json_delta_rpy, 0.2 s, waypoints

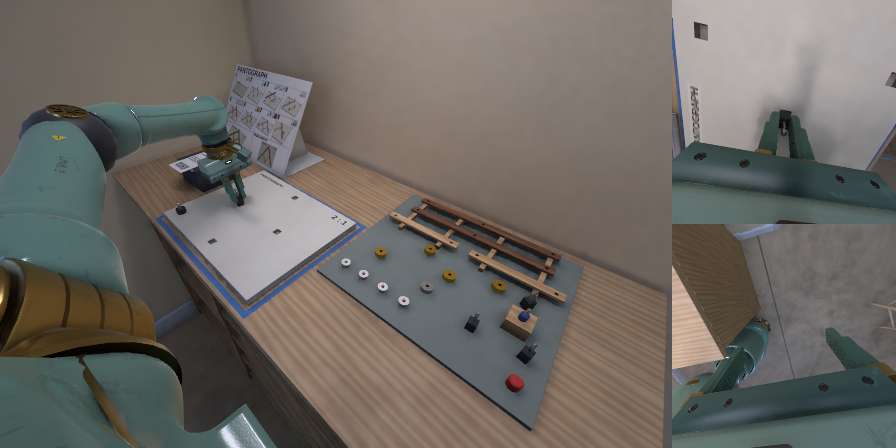R 380 -469 1098, 0 0 -100, 0 -100 0, 110. L 431 677 898, 8 -7 -99, -100 0 -8, 15. Base. Camera 159 59 1310, 56 53 -63, 69 -73 0

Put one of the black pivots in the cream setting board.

{"right": {"position": {"x": 0.1, "y": -0.1, "z": 0.2}}, "left": {"position": {"x": -0.1, "y": -0.2, "z": -0.2}, "rotation": {"roll": 0.0, "pitch": 0.2, "yaw": 0.1}, "grip": 0.00}, "base": {"forward": 0.3, "left": 0.1, "turn_left": 0.0}}
